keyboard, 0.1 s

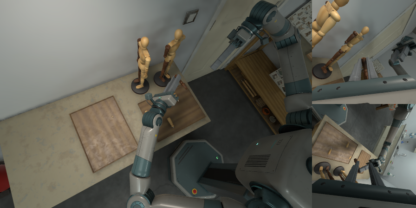R 345 557 403, -49 69 -53, -41 -72 -56, 37. L 199 665 395, 48 6 88, 50 -84 -22, 18. Base. Camera 1028, 13 93 35, 99 -14 0

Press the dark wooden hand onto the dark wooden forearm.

L> a7 f8 w7 i2 q2 j6 x18
